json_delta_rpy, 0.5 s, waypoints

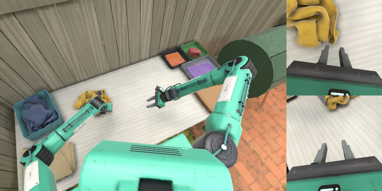R 521 -275 138, 35 66 -67, 88 -47 0, 41. L 628 -2 82, 25 -19 -95, -45 -89 6, 28. Base. Camera 79 4 1067, 47 -25 -85, -44 -90 2

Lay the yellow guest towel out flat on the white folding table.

{"right": {"position": {"x": 0.0, "y": 0.2, "z": 0.1}}, "left": {"position": {"x": -8.1, "y": 7.1, "z": -7.4}, "rotation": {"roll": -6.3, "pitch": -13.8, "yaw": -11.9}, "grip": 0.28}, "base": {"forward": 0.0, "left": 0.1, "turn_left": 0.0}}
